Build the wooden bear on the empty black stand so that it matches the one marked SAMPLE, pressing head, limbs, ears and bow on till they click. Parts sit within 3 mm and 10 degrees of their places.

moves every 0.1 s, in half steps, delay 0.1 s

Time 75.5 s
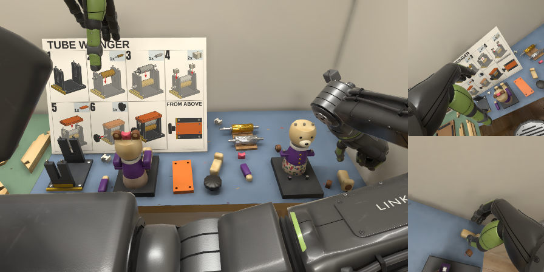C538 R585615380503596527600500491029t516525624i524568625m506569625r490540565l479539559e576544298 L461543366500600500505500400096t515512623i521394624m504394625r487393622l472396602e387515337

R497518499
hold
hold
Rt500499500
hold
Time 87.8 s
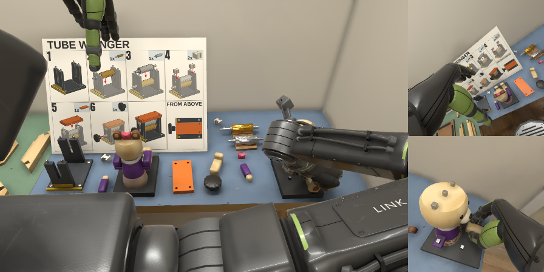C538 R562622374502592538600498500015t515532624i524561625m507563625r490543556l478542551e578550301 L460543366500600500505500400096t515512623i521394624m504394625r487393622l472396602e387515338

R498506501
hold
hold
R497506499
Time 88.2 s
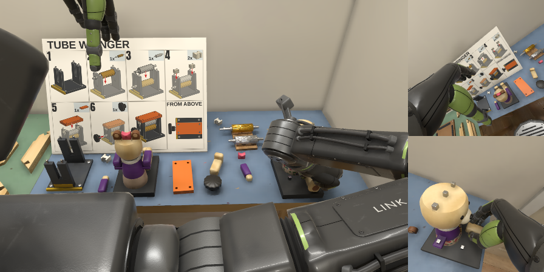C538 R562622374502592538600498500015t515532624i524561625m507563625r490543556l478542551e578550301 L460543366500600500505500400096t515512623i521394624m504394625r487393622l472396602e387515338

hold
hold
R498504501
R497502499
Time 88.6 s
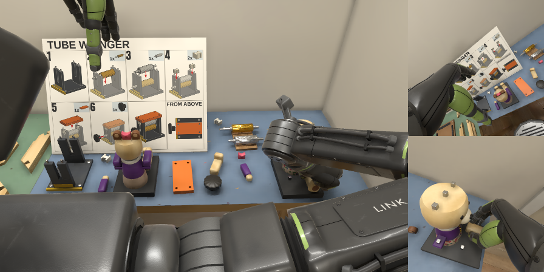C538 R562622374502592538600498500015t515532624i524561625m507563625r490543556l478542551e578550301 L460543366500600500505500400096t515512623i521394624m504394625r487393622l472396602e387515338

R496502497
R497500499
R497498502
R497500502
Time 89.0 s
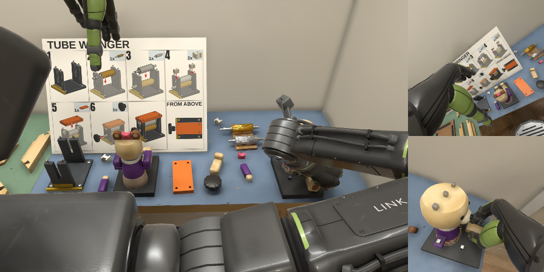C538 R562622374502593538600498500015t515532624i524561625m507563625r490543556l478542551e578550301 L460543366500600500505500400096t515512623i521394624m504394625r487393622l472396602e387515338

R500500500
R502498499
R500500500
R498502501
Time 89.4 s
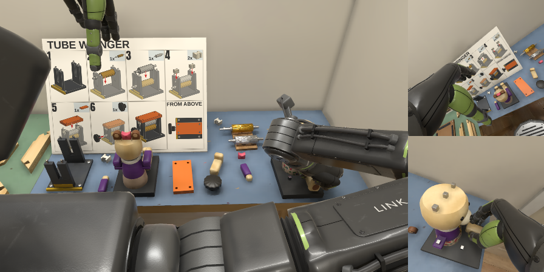C538 R562622374502593538600498500015t515532624i524561625m506563625r490543556l478542551e578550300 L460543366500600500505500400096t515512623i521394624m504394625r487393622l472396602e387515338

R498504501
hold
R500504500
R500502500
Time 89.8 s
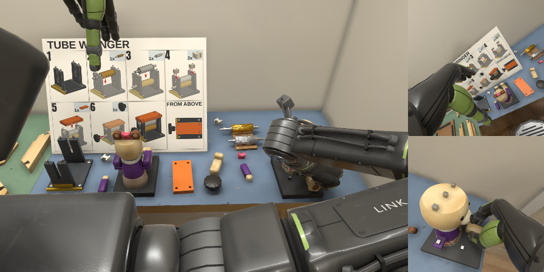C538 R562622374502593538600498500015t515532624i524561625m506563625r490543556l478542551e578550301 L460543366500600500505500400096t515512623i521394624m504394625r487393622l472396602e387515338

R499500498
R498500497
R495498496500500500500
hold
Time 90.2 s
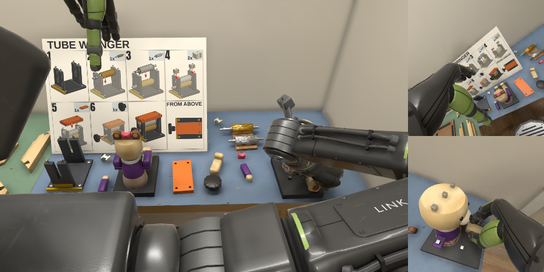C538 R562622374502593538600498500015t515532624i524561625m506563625r490543556l478542551e578550300 L460543366500600500505500400096t515512623i521394624m504394625r487393622l472396602e387515338

R496502497
hold
R497504499
hold
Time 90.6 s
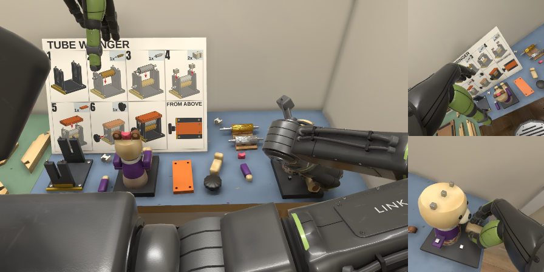C538 R562622374502592538600498500015t515532624i524561625m506563625r490543556l478542551e578550300 L460543366500600500505500400096t515512623i521394624m504394625r487393622l472396602e387515338

R496502500
R494500501
hold
R495500503
